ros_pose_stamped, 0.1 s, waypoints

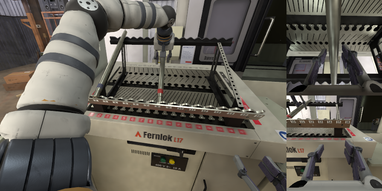R 437 70 900, 71 71 0, 71 -71 0, 62. L 515 547 1105, 47 49 -74, -72 69 0, 45. Camera 62 75 1233, 50 72 -47, 82 -57 0
right_pose: {position: {x: 0.4374, y: 0.0695, z: 0.8999}, orientation: {x: -0.654, y: -0.272, z: -0.653, w: 0.269}}
right_gripper: {position: 0.0619}
left_pose: {position: {x: 0.5152, y: 0.5474, z: 1.1047}, orientation: {x: -0.367, y: 0.858, z: 0.141, w: 0.332}}
left_gripper: {position: 0.0452}

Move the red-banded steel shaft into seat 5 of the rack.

right_pose: {position: {x: 0.4379, y: 0.0697, z: 0.8998}, orientation: {x: -0.653, y: -0.272, z: -0.654, w: 0.269}}
left_pose: {position: {x: 0.5195, y: 0.5518, z: 1.0987}, orientation: {x: -0.366, y: 0.857, z: 0.143, w: 0.334}}
